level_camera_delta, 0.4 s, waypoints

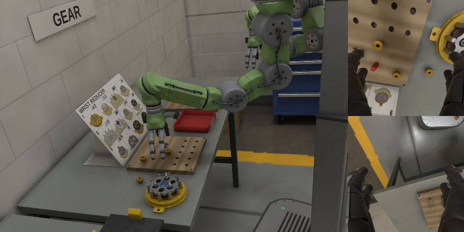R 369 616 1805, 0 100 0, -56 0 -83, 126, tips 18 -74 147, 18 74 147, -18 74 147, -18 -74 147. L -144 670 1124, 0 100 1, -9 1 -100, 126, tips 18 81 143, 18 -81 143, -18 -81 143, -18 81 143. Base. Camera 761, -6 44 90, 99 14 0

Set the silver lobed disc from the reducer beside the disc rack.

R500500500 L506503344499519500500t500501501i500500500m500499499 B500500500
